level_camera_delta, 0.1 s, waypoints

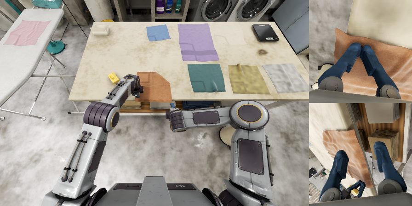R 108 609 197, 1 74 67, 0 67 -74, 41. L -114 645 307, 0 100 0, -3 0 100, 0. Base. Head 0 69. Camera 1479, 0 93 36, 100 0 0

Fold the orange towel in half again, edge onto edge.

R501511508525499500500 L500500500500501500501 E505500
